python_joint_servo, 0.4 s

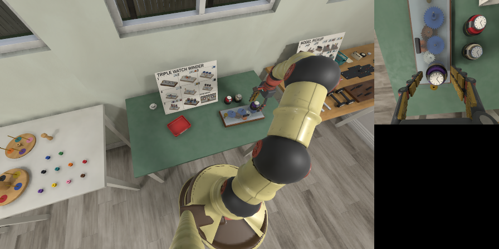R joints 33 22 39 70 0 49 50, 572 -345 99, 0 0 -100, 99 13 0, 80. Torso joints 254. Base. Camera 43 181 887, 47 -4 -88, -9 -100 0
arm.servo_j([0.568, 0.387, 0.683, 1.224, 0.000, 0.847, 0.867])
arm.gripper.move(0.080)
torso.move(0.254)
base.move(0.000, 0.000, 0.000)

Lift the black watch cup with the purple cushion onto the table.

arm.servo_j([0.567, 0.396, 0.690, 1.224, 0.000, 0.829, 0.869])
